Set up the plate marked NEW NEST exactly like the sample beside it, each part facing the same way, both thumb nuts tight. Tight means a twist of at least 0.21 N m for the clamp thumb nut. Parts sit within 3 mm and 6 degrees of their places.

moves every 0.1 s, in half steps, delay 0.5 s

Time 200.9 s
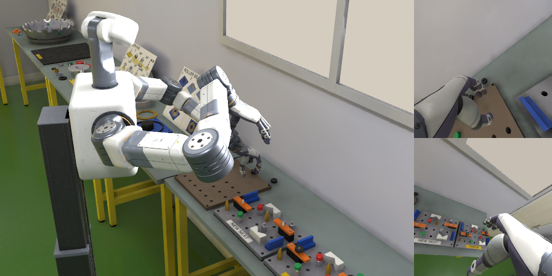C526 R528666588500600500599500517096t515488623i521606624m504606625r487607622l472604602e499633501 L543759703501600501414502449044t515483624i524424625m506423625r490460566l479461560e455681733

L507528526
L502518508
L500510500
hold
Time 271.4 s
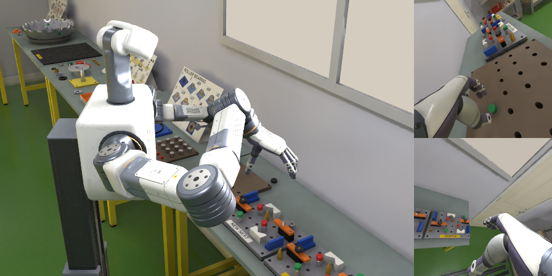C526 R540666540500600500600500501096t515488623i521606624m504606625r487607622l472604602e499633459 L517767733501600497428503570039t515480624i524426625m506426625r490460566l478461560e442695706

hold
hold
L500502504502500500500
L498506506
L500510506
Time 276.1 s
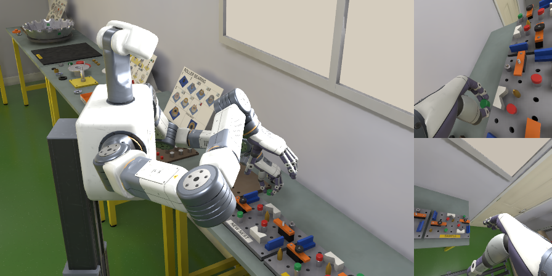C526 R540666540500600500600500501096t515488623i521606624m504606625r487607622l472604602e499633459 L560757653501600500402501519015t515468624i524440625m506436625r490457556l478458551e460717684

L525536452502488498500t501488497m500506498
L510532476t501487497i499506499
L502520494500496500500i499506498
Lt500488496
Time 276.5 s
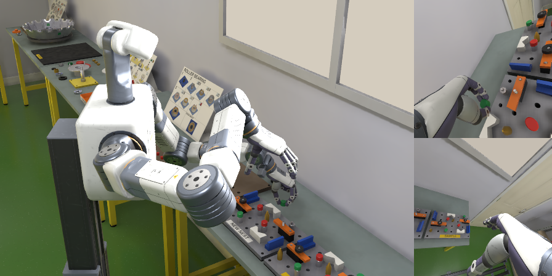C526 R540666540500600500600500501096t515488623i521606624m504606625r487607622l472604602e499633459 L570756633501600500400501506015t515468624i524440625m506436625r490457556l478458551e473723667

L500504502t500490497i499505498m500505498
Lt500492498i499503499m500504499
hold
Lt501493498m500504498
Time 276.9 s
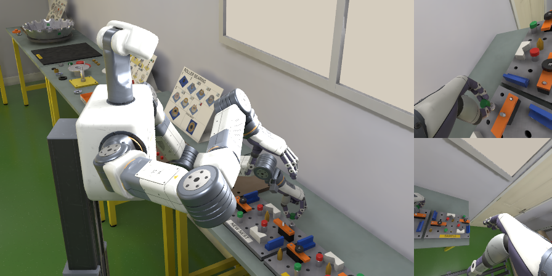C526 R540666540500600500600500501096t515488623i521606624m504606625r487607622l472604602e499633459 L575762625502600501400502499015t515468624i524440625m506436625r490457556l478458551e475725659

hold
hold
hold
L500504500496500498500t501490497i499504499m500505499
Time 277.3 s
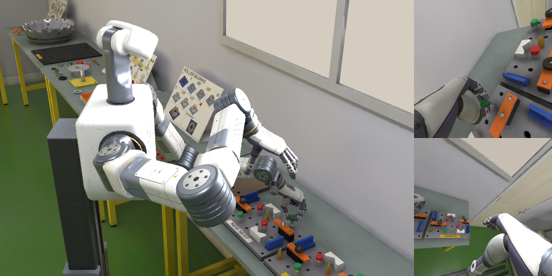C526 R540666540500600500600500501096t515488623i521606624m504606625r487607622l472604602e499633459 L575763625501600501400501498015t515468624i524440625m506436625r490457556l478458551e475725659

L500508500494500498500t501489497i499505499
L498512500
L500512500t501490497
L500514500t500493498i499504499m500505498
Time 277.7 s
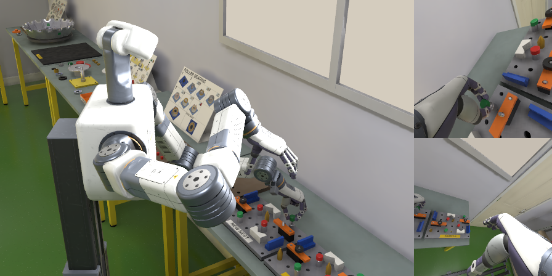C526 R540666540500600500600500501096t515488623i521606624m504606625r487607622l472604602e499633459 L575763625501600501400501498016t515468624i524440625m506436625r490457556l478458551e475725659

L500514500t500496499i500502499m500504499l500500501
L500512500m500503499r500500501
L500510500l501501502
Lr500501502
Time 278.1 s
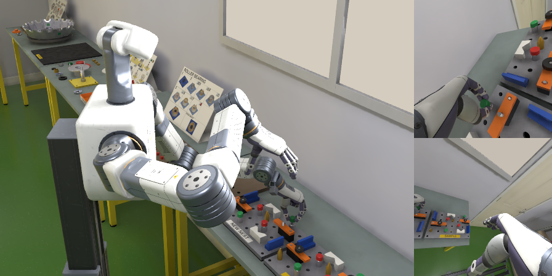C526 R540666540500600500600500501096t515488623i521606624m504606625r487607622l472604602e499633459 L575765625502600498400502498015t515468624i524440625m506435626r490457556l478458551e474726659

hold
hold
Lt500497499i500501499m500502499
L500500500500502500500t501500500i500501500m500501500r500500499
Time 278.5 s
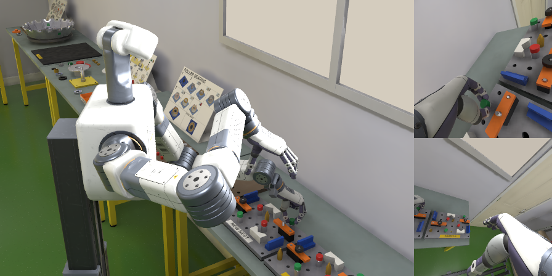C526 R540666540500600500600500501096t515488623i521606624m504606625r487607622l472604602e499633459 L575767625502600498400502498016t515469624i524439625m506435626r490457557l478458551e474726659

Lt500502500i500498500m500498500
Lt500504500i500495500m500495500
Lt500507500i500491500m500493500r500500502l500500501
Lm500496500r500501504
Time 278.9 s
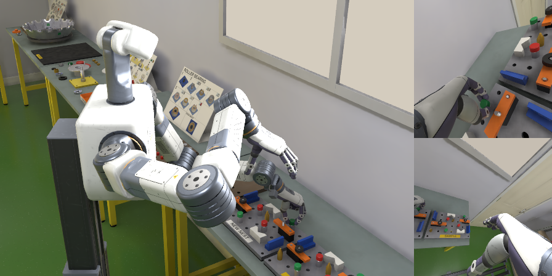C526 R540666540500600500600500501096t515488623i521606624m504606625r487607622l472604602e499633459 L575768625502600498400502498016t515469624i524439625m506435626r490458558l478459553e474726659

Lr500500504l501502503
Lt500501500m500501500r500500504l501502503
L500492502l501502503
L498476506r500500502l500500502
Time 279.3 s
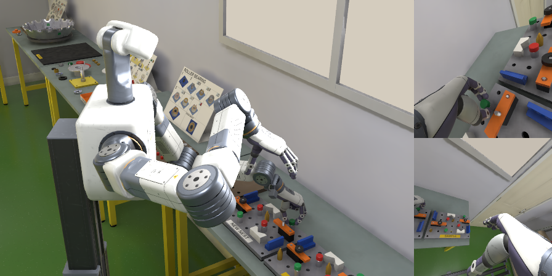C526 R540666540500600500600500501096t515488623i521606624m504606625r487607622l472604602e499633459 L575768625502600498400502499026t515473624i524434625m506431626r490458558l478459553e474726659

L497464528t500506500i500494500m500494500r500500502l500500502
L495460560
L494470590r500501501l500500502
L494482608r500501501
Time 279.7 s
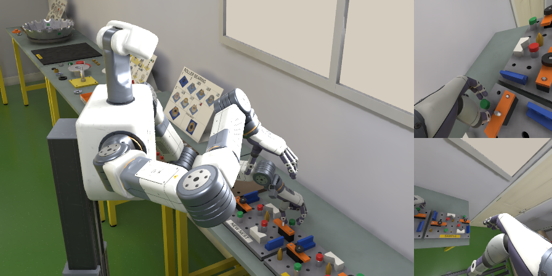C526 R540666540500600500600500501096t515488623i521606624m504606625r487607622l472604602e499633459 L575767625502600498400502499032t515477624i524430625m506430626r490459563l479462557e474726659

L494496612t500501500
L494502614
L492506612
L494506614
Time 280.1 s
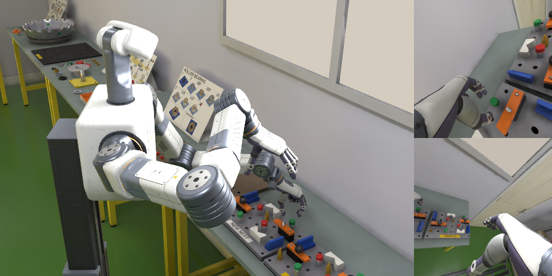C526 R540666540500600500600500501096t515488623i521606624m504606625r487607622l472604602e499633459 L574761634502600499400502499043t515482624i524424625m506424626r490459565l479462559e472724666

L494506612
L494506614502498500500
L492508614
L494506614
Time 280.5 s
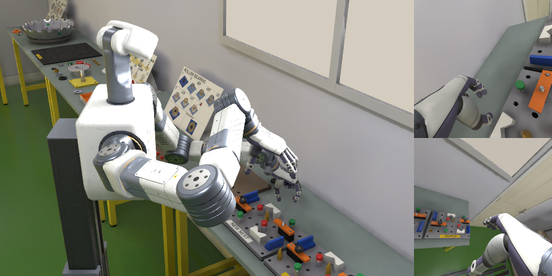C526 R540666540500600500600500501096t515488623i521606624m504606625r487607622l472604602e499633459 L573761656502600498400502499044t515483624i524424625m506424626r490460566l478461560e468719678

L494506614
L494506614
L494512612
L494516612
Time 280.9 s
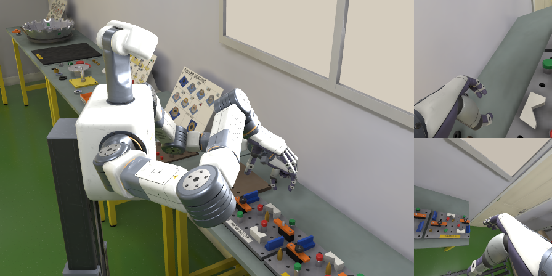C526 R540666540500600500600500501096t515488623i521606624m504606625r487607622l472604602e499633459 L571762677502600499400502498044t515483624i524424625m506424626r490460566l478461560e464714687

L494526600
L496534580
L497538554
L499530526
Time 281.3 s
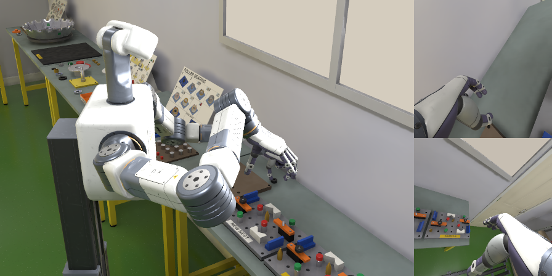C526 R540666540500600500600500501096t515488623i521606624m504606625r487607622l472604602e499633459 L570763699502600499400502498044t515483624i524424625m506424626r490460566l478461560e464708693

L500520506
L500512500
L500506500502500500500
hold
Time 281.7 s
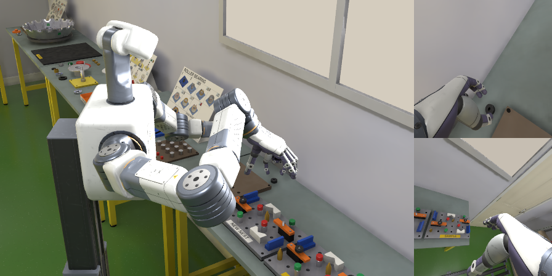C526 R540666540500600500600500501096t515488623i521606624m504606625r487607622l472604602e499633459 L569768714502600499400502498044t515483624i524424625m506424626r490460566l478461560e467706693

hold
L500506500
L500514500t500499500m500501500
L500526500t500495500i499502500m500503499r500500499l500499499
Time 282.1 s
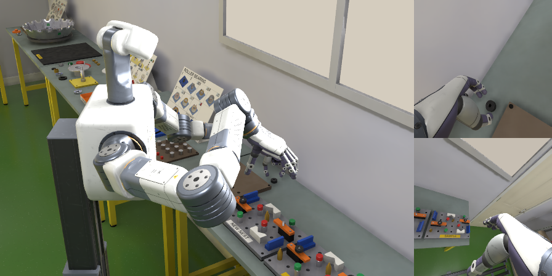C526 R540666540500600500600500501096t515488623i521606624m504606625r487607622l472604602e499633459 L569772716502600499400502498044t515483624i524424625m506424626r490460566l478461560e469706692

L500532500i499505500m500505500r500500501l500499500
L500528500t500489500i500512500m500511500r500500501
L500522498t500497500i500501500m500502500r500499500
L500512500t501492498i500503499m500504498r500500498l501500498
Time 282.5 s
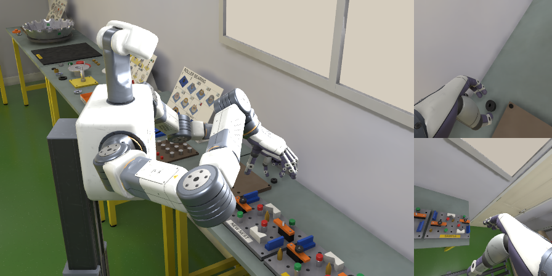C526 R540666540500600500600500501096t515488623i521606624m504606625r487607622l472604602e499633459 L569773716502600500400502498044t515483624i524424625m506424626r490460566l478461560e469707692

L500506500t500501500i500501500m500501500r500500499l501500500
Lt500496499i500505499m500505499l501500500
Lt500491498i499506499m500506499r500500497l500500498
Lt501487497i499506499m499507498
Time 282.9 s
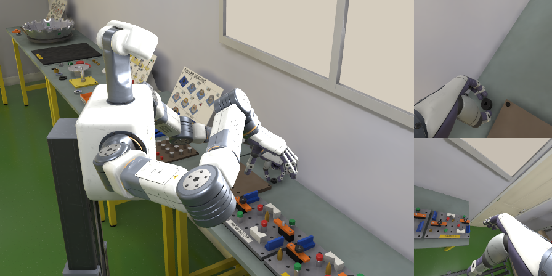C526 R540666540500600500600500501096t515488623i521606624m504606625r487607622l472604602e499633459 L569778716502600500400502498027t515474624i524432625m506432625r490460566l478461560e471708689

hold
Li499506499r500500497l501499498
Lt500493498i500504499m500505498l501499498
Lr500500497l501499498
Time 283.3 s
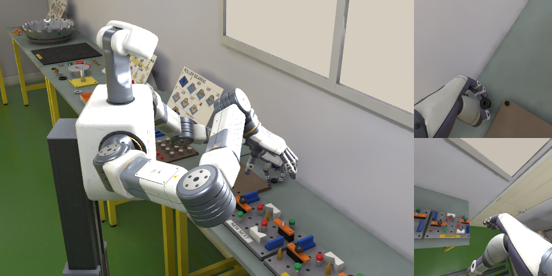C526 R540666540500600500600500501096t515488623i521606624m504606625r487607622l472604602e499633459 L569779716502600500400502498024t515472624i524434625m507434625r490460565l479461559e472708689

Lm500504499r500499497l500500498
Ll500500498
hold
Lr500499498l500499498
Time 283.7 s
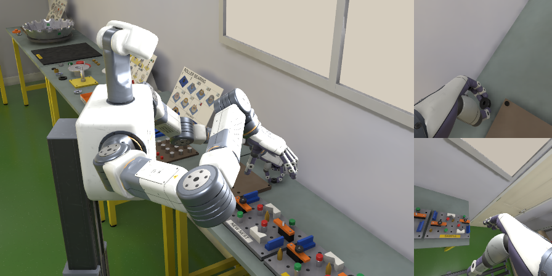C526 R540666540500600500600500501096t515488623i521606624m504606625r487607622l472604602e499633459 L569779716502600500400502498021t515471624i523435625m506434625r490460561l479460555e472708689

L500496500
L500486500500498500500
L500470490500492500500r499499499
L499454472500482500500
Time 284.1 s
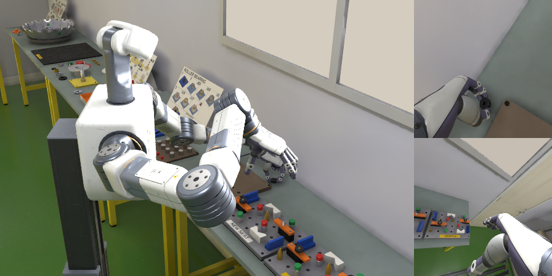C526 R540666540500600500600500501096t515488623i521606624m504606625r487607622l472604602e499633459 L569779716502600500400502498022t515471624i524435625m506434625r490459558l479459553e472708689

L499448444500474500500
L496450416500466502500t501491498m500505498
L498456396500460500500t501490498i499504499m500506498
L498464388500458500500t501488497i499505499
L498472386500458500500
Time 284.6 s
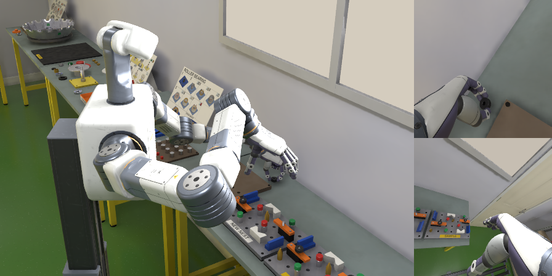C526 R540666540500600500600500501096t515488623i521606624m504606625r487607622l472604602e499633459 L569776715502600500400502495022t515471624i524435625m506434625r490458556l478458551e468708691

L498474386500456500500t501488497i499506499m500507498
L496476386500456500500
L496476384500458500500
L496478384500458502500
